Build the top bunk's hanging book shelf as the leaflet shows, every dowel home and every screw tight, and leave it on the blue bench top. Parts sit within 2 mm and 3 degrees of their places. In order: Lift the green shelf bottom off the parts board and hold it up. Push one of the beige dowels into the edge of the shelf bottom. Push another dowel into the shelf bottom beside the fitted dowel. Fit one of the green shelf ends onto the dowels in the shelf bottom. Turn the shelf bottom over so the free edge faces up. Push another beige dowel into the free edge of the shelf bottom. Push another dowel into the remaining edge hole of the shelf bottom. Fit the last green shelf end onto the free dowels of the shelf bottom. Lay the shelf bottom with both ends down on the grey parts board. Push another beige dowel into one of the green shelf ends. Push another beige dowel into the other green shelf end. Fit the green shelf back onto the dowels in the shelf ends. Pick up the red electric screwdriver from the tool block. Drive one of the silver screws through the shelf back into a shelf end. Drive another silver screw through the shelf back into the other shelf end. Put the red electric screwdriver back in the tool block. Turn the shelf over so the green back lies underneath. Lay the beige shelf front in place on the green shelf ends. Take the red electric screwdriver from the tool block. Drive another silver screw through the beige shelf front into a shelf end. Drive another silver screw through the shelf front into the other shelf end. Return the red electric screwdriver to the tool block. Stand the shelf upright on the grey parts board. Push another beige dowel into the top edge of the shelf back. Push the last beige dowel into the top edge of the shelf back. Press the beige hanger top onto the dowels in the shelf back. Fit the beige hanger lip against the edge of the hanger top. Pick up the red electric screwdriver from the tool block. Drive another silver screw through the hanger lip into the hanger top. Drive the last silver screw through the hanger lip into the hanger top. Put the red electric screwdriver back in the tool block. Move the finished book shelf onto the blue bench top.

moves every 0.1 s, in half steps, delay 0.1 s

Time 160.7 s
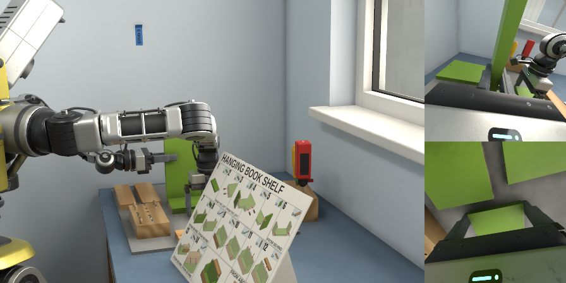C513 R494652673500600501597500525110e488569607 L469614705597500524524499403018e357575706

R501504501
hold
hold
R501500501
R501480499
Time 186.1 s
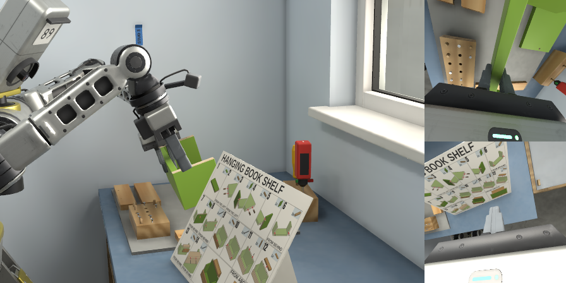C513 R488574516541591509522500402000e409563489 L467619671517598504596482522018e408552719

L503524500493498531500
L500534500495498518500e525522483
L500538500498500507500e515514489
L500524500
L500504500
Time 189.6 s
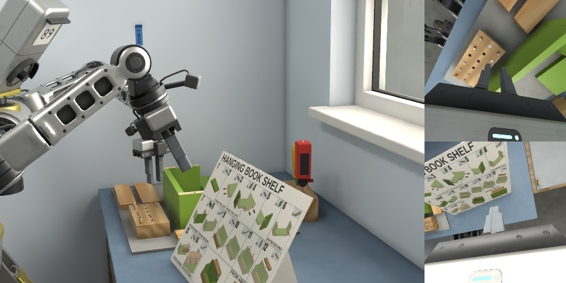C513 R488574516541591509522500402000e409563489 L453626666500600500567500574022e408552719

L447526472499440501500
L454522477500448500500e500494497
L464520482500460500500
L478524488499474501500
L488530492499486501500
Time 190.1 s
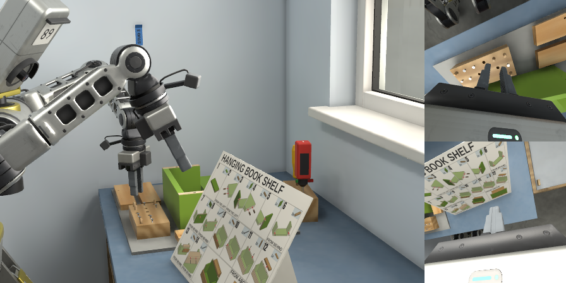C513 R488574516541591509522500402000e409563489 L442632660500600500531500595022e408553719

L493522498500494500500
L497508500
hold
hold
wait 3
L503512500
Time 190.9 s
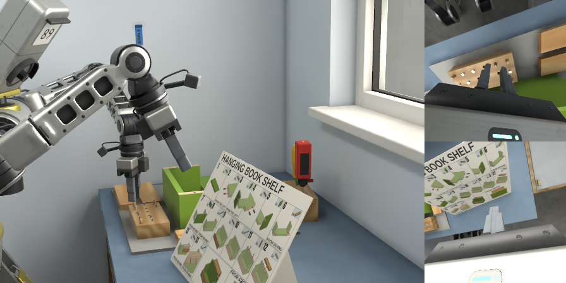C513 R488574516541591509522500402000e409563489 L441635660500600500528500596022e409554719

L503524500
L501530501
L500528500
L500516500
hold
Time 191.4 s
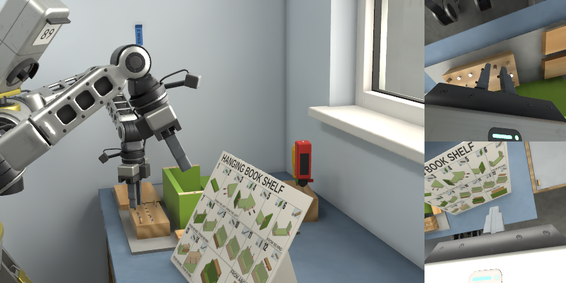C513 R488574516541591509522500402000e409563489 L441641660500600500528500596022e410557718

L500500500
L500500500500500500478
hold
hold
hold
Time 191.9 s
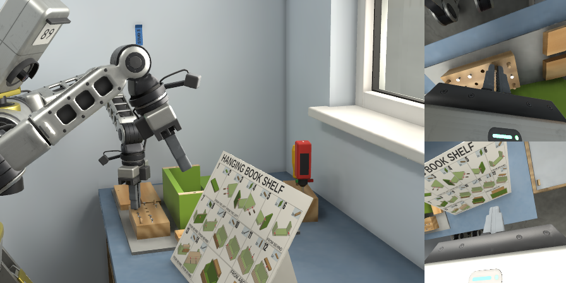C513 R488574516541591509522500402000e409563489 L442641660500600500528500596006e410557718

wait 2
L500496500
L500480500
L501460501
L503450506e486472505
L508450514e481474509
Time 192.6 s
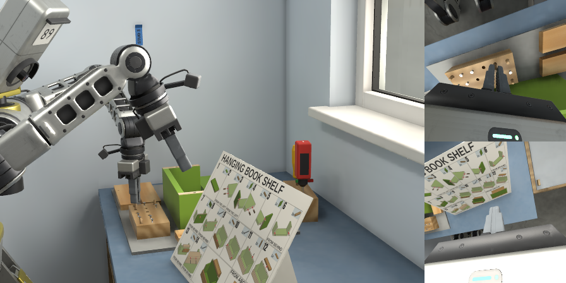C513 R488574516541591509522500402000e409563489 L442634661500600500528500596006e408554719

L524458541e472486520
L538466568e466494526
L545468584
L545470587
L547468587
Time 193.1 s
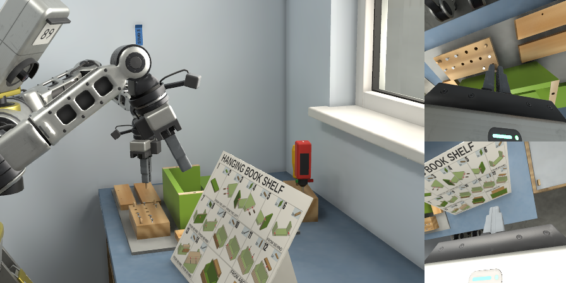C513 R488574516541591509522500402000e409563489 L451624678499600499528501596006e400552726

L549468588
L549468588
L547468587e497494500
L546470585
L544474577503500497500
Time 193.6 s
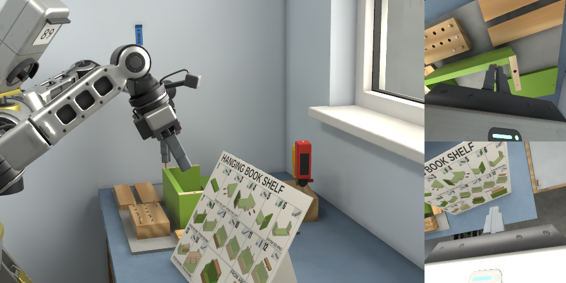C513 R488574516541591509522500402000e409563489 L464615702499600499528501596006e397552727

L530494554
L517512530
L507514513
hold
hold
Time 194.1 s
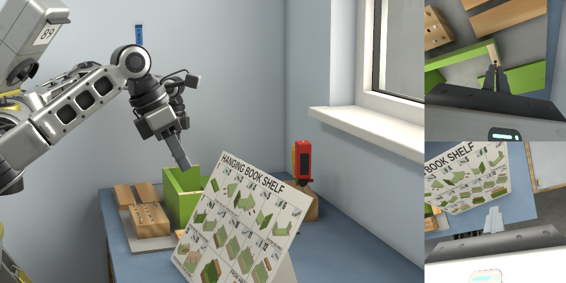C513 R488574516541591509522500402000e409563489 L468616710500600500528500596006e399554727

hold
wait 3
L500512500
L499520501500500503500
L499520501
L500514500500500500500
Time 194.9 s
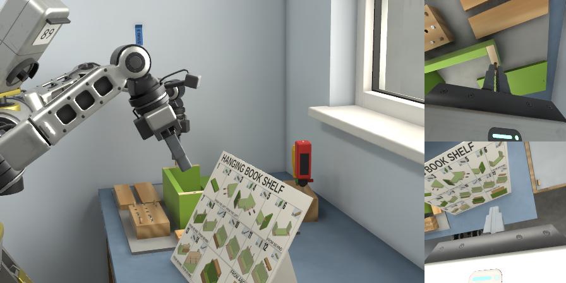C513 R488574516541591509522500402000e409563489 L468619710499600500528500596006e399555727

L499514499
L500516500
L500520500
L500522500
L500514500
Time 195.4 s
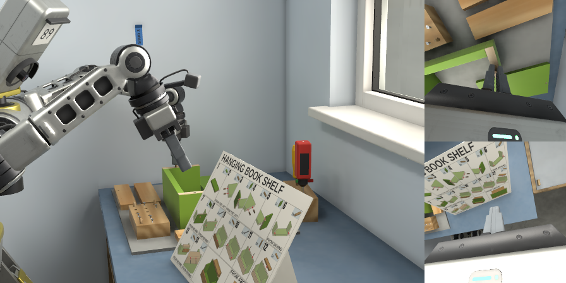C513 R488574516541591509522500402000e409563489 L468623710500600500528500596006e399557727

L500514500500500500514
L497512500499500501508
hold
L501498499500500500500
hold
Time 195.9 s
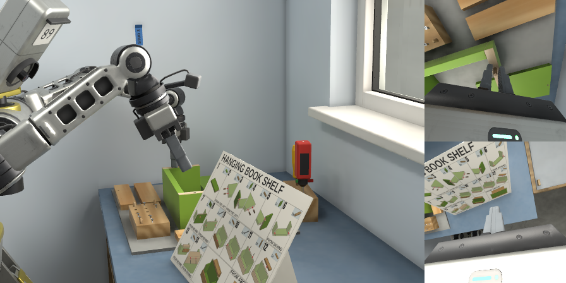C513 R488574516541591509522500402000e409563489 L468624710499600500528500596014e400557727

hold
L501498501
L500486500
L500474500e496484498
L500472500
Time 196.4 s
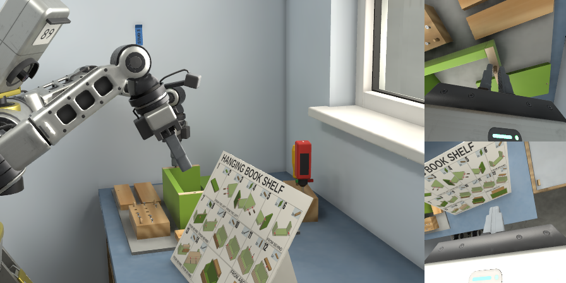C513 R488574516541591509522500402000e409563489 L468622710499600500528500596014e399556727

L500474500
L500484500
hold
hold
L500500500500500500486
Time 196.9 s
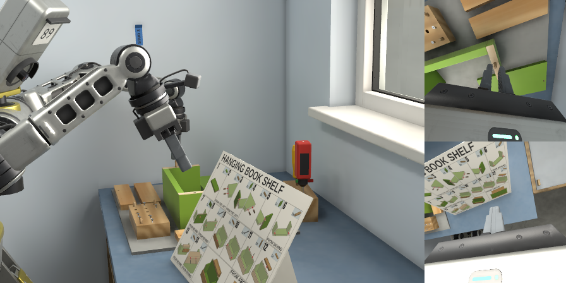C513 R488574516541591509522500402000e409563489 L468618710499600500528500596014e399554727

hold
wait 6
L500502500
L497512500
L496524501
L496528501
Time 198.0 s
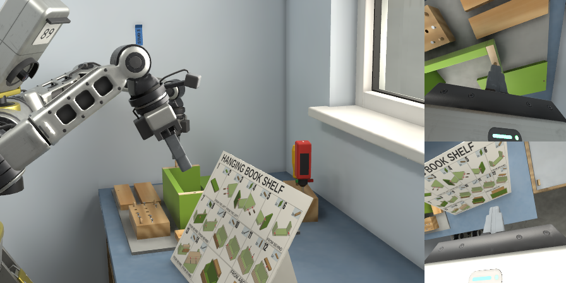C513 R488574516541591509522500402000e409563489 L468619710499600500528500596000e399555727

L494536503
L493546504
L491552502
L488558505
L487564507
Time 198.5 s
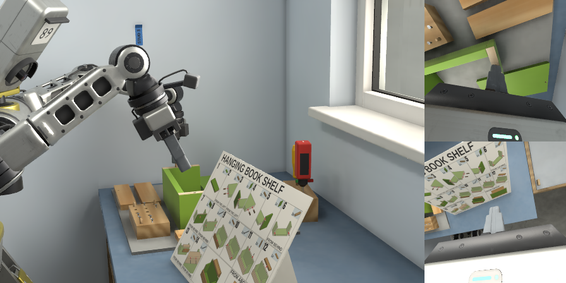C513 R487574515541591510522500402000e409563489 L468622709502600500528499596000e398557728

L488560505
hold
L494546505
R504500504 L505506506500500500514
L503506503499500501505
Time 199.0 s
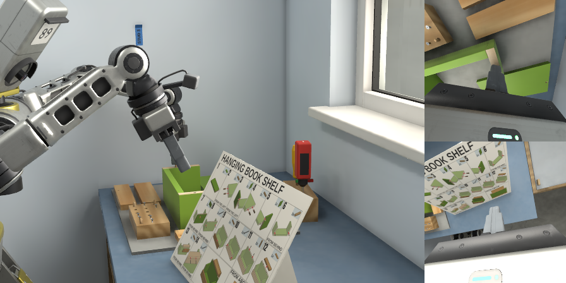C513 R487574515541591510522500402000e409564489 L468622710503600500528499596000e398557728

L503508500
hold
hold
hold
L500504500501500501512
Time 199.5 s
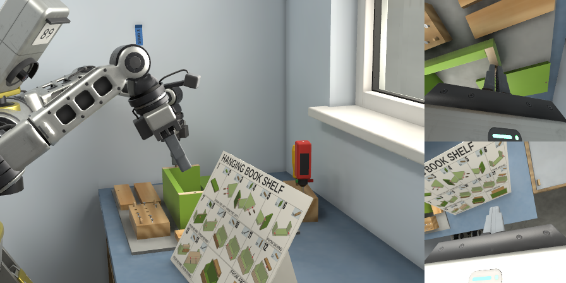C513 R488574516541591509522500402000e409563489 L468623710503600500528500596004e398557728

L500504500
hold
hold
hold
hold
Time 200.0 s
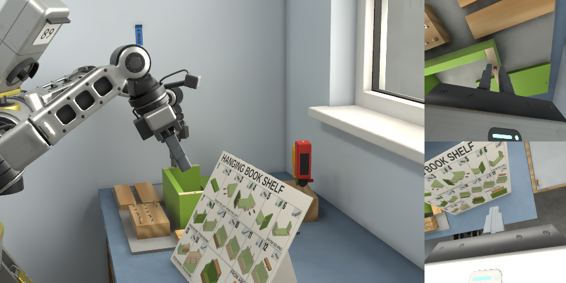C513 R488574516541591509522500402000e409563489 L468623710502600500528499596016e398557728

L501496499
L499478490
L495460477500500500506
L488470443
L480490410e510480488
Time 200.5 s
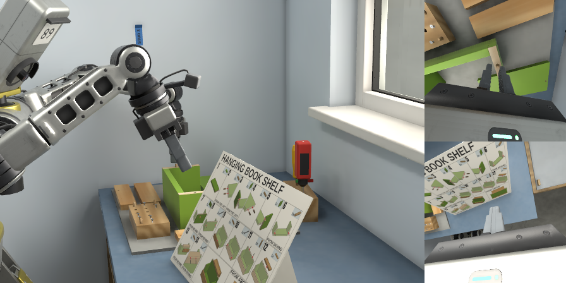C513 R488574516541591509522500402000e409563489 L467618706503600500528499596022e398555728

L475502396e521482481
L473502394499500501500e524484478
L473504394e529486473
L475504393499500501500
L475502393
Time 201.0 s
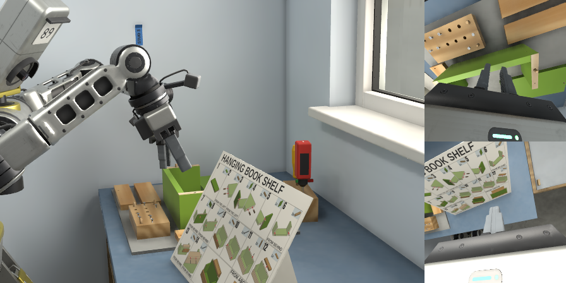C513 R488574516541591509522500402000e409563489 L461618678502600500528499596022e405550721

L473502394500500503500
L473504394e543484447
L473506394e543484441
L475510396e544492438
L474522398499500501500e544502435
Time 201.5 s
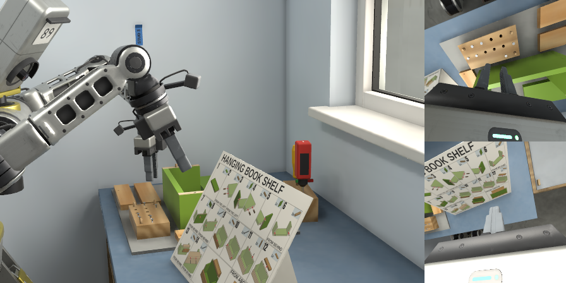C513 R488574516541591509522500402000e409563489 L454619650501600501528499596022e417547706

L479548416e542518439
L486570434499500501500e537530449
R501500501 L490570460e528532463
L494556481e516526479
L497530494
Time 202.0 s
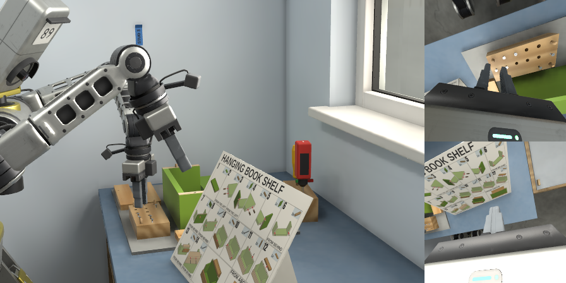C513 R488574516541591509522500402000e409563489 L449633632500600501528499596022e425553694

hold
L501500501
hold
hold
L500500500
hold
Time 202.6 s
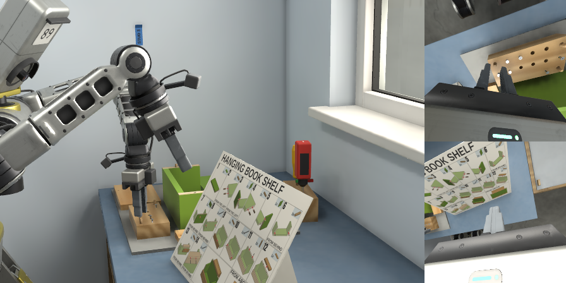C513 R488574516541591509522500402000e409563489 L449636631500600500528500596022e426554694

hold
L500512500
L500522500
L500526500
L501522499
L500514500
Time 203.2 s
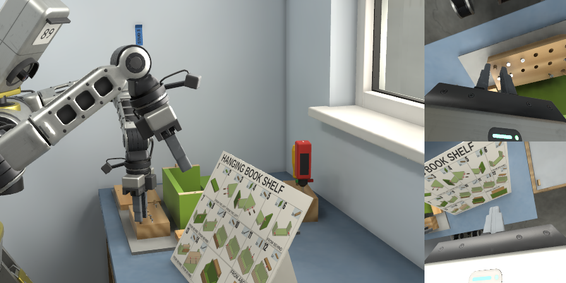C513 R488574516541591509522500402000e409563489 L449641631500600500528500596022e427557693

hold
hold
L500500500500500500478
hold
hold
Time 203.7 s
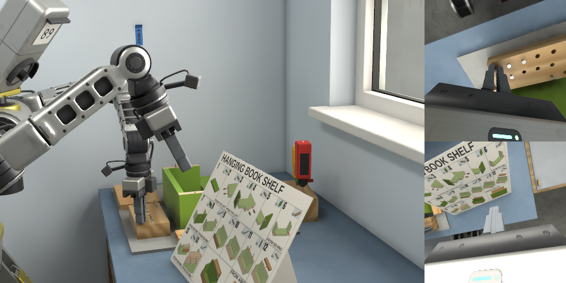C513 R488574516541591509522500402000e409563489 L449641631500600500528500596006e427557693

hold
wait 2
L500496500
L500478500
L500458500
L503448500
